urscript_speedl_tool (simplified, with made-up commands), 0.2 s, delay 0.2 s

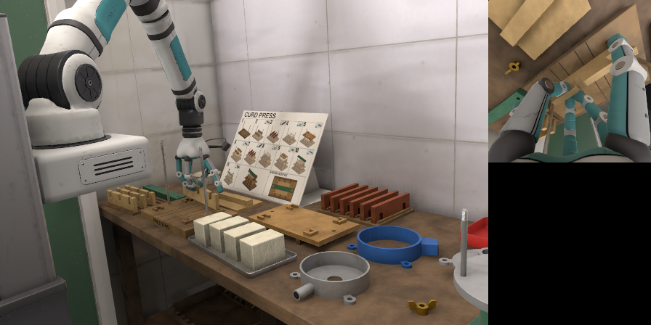R -177 335 1279, -5 100 -4, -79 -7 -61, 8, tips 0 -12 146, 90 -29 145, 7 10 145, -6 10 145, -94 -30 144. Base. Camera 423, -2 21 98, 100 9 0

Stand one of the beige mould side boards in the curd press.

speedl(in_tool([-0.004, -0.003, 0.004, 0.00, 0.08, 0.01]), a=5)
rq_move(255)
set_thumb([0.000, 0.000, 0.000])
set_index([0.000, 0.000, 0.000])
set_middle([0.000, 0.000, 0.000])
set_ring([0.000, 0.000, 0.000])
set_little([0.000, 0.000, 0.000])
set_base([0.000, 0.000, 0.00])
